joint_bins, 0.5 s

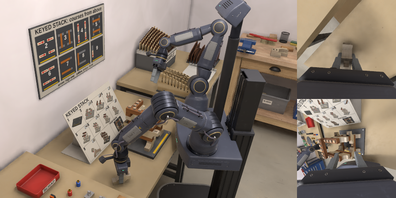R joints -1 -15 -13 124 13 60 5, 317 -214 314, 24 52 -82, -34 -75 -57, 50. L joints 19 46 7 101 -44 36 40, 461 286 28, 0 0 -100, 30 -95 0, 29. Torso joints 536. Base. Camera 370 1317 1105, -2 -86 -52, -100 -2 6

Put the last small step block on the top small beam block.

128 128 128 128 128 128 128 116 126 118 131 132 133 135 126 0 128 128 128 128
